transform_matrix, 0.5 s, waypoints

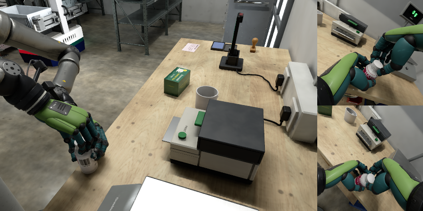R 481 90 102, 0 0 -100, 94 33 0, 25, tips 9 27 124, 20 66 126, 3 67 126, -12 59 121, -28 61 109. L 486 85 59, 40 -82 -41, -91 -42 -3, 36, tips 10 -20 124, 20 -69 125, 4 -72 125, -12 -72 121, -28 -67 109. Camera 804 -209 502, -28 75 -59, 94 34 -1
right matrix: -0.334 0.942 0.002 0.481 0.942 0.334 0.003 0.090 0.002 0.003 -1.000 0.102; gripper: 0.025; thumb: 0.009 0.027 0.124; index: 0.020 0.066 0.126; middle: 0.003 0.067 0.126; ring: -0.012 0.059 0.121; little: -0.028 0.061 0.109
left matrix: 0.149 -0.906 0.395 0.486 -0.378 -0.421 -0.824 0.085 0.914 -0.027 -0.406 0.059; gripper: 0.036; thumb: 0.010 -0.020 0.124; index: 0.020 -0.069 0.125; middle: 0.004 -0.072 0.125; ring: -0.012 -0.072 0.121; little: -0.028 -0.067 0.109

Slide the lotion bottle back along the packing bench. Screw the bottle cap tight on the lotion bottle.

right matrix: -0.326 0.945 0.001 0.482 0.945 0.326 -0.002 0.088 -0.002 0.000 -1.000 0.102; gripper: 0.042; thumb: 0.013 0.019 0.124; index: 0.020 0.077 0.125; middle: 0.003 0.074 0.125; ring: -0.012 0.072 0.121; little: -0.028 0.073 0.109
left matrix: 0.155 -0.902 0.403 0.486 -0.379 -0.431 -0.819 0.087 0.912 -0.026 -0.409 0.055; gripper: 0.021; thumb: 0.014 -0.064 0.107; index: 0.020 -0.043 0.115; middle: 0.004 -0.057 0.119; ring: -0.012 -0.065 0.120
